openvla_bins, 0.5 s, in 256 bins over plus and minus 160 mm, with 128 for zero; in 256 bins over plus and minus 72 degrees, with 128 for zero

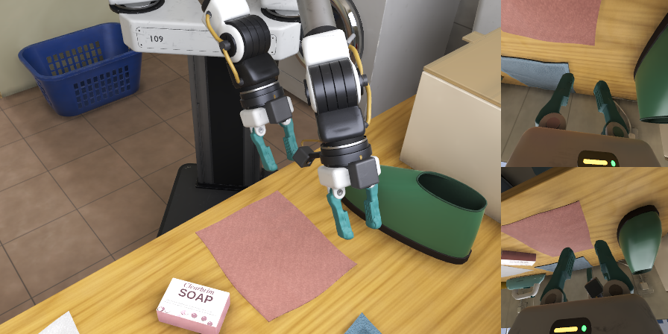R 49 -16 799, 30 92 24, 81 -38 44, 30. L 151 79 691, 22 95 20, 90 -28 33, 30. Camera 1467, 1 -75 -66

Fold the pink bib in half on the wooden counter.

127 148 145 128 128 128 105 128 148 145 128 128 128 107
